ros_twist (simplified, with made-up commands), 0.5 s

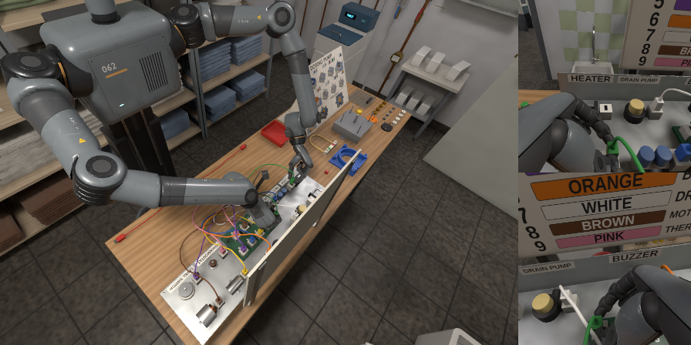R 600 110 68, 3 62 -79, 88 -39 -27, 1, tips 13 34 123, 24 58 124, 6 45 63, -14 43 56. L 554 291 65, 4 -62 -78, -96 -23 13, 3, tips 17 -32 123, 25 -59 124, 6 -45 63, -14 -43 57. Base. Camera 791 -278 858, -36 49 -79, 75 66 8

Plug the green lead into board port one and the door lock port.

right_twist: {linear: {x: 0.000, y: 0.000, z: -0.014}, angular: {x: 0.00, y: 0.00, z: -0.02}}
right_gripper: {position: 0.000}
right_thumb: {thumb_x: 0.000, thumb_y: 0.000, thumb_z: 0.000}
right_index: {index_x: 0.000, index_y: 0.000, index_z: 0.000}
right_middle: {middle_x: 0.000, middle_y: 0.000, middle_z: 0.000}
right_ring: {ring_x: 0.000, ring_y: 0.000, ring_z: 0.000}
left_twist: {linear: {x: 0.001, y: 0.000, z: -0.015}, angular: {x: 0.02, y: -0.01, z: 0.00}}
left_gripper: {position: 0.000}
left_thumb: {thumb_x: -0.003, thumb_y: -0.003, thumb_z: 0.000}
left_index: {index_x: 0.000, index_y: 0.000, index_z: 0.000}
left_middle: {middle_x: 0.000, middle_y: 0.000, middle_z: 0.000}
left_ring: {ring_x: 0.000, ring_y: 0.000, ring_z: 0.000}
cmd_vel: {linear: {x: 0.000, y: 0.000}, angular: {z: 0.000}}
